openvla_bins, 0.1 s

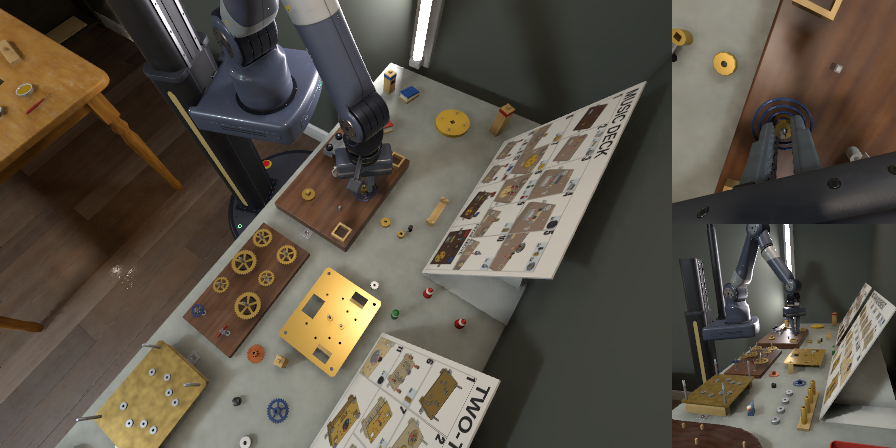R 64 -86 766, 8 43 90, -99 9 4, 16. Base. Camera 720, -8 -42 -90

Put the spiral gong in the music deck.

128 128 128 128 128 128 20 128 128 128
